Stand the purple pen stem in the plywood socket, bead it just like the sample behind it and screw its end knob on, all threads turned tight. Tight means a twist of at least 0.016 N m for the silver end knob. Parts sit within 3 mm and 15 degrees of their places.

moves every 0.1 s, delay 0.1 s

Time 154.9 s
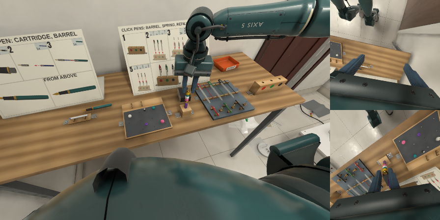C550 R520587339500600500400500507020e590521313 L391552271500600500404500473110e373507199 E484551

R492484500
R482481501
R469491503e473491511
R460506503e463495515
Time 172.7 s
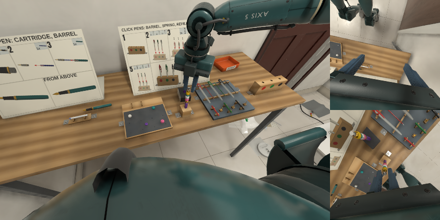C550 R521585339500600500594500467017e589513311 L391552271500600500404500473110e373507199 E484551

R500500500500446500500
R500500500500446500500
R500501500500446500500e501505501
R500500500500447500500
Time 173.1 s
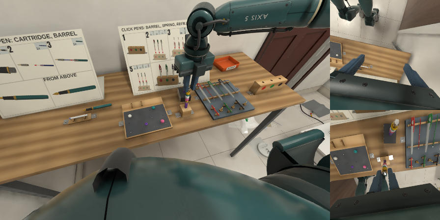C550 R521585339500600500594499534017e590516312 L391552271500600500404500473110e373507199 E484551

R500500500500446500500
R500500500499446500500
R500500500500446500500e500503501
R500500500500446500500
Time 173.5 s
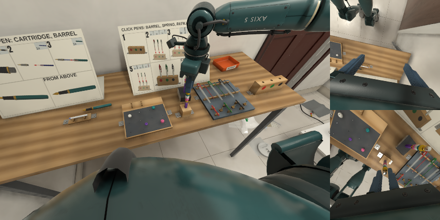C550 R521585338500600500544500590017e590518312 L391552271500600500404500473110e373506199 E484551

R500500500500446500500
R500500500500446500500
R500500500500446500500e501502500
R500500500500446500500
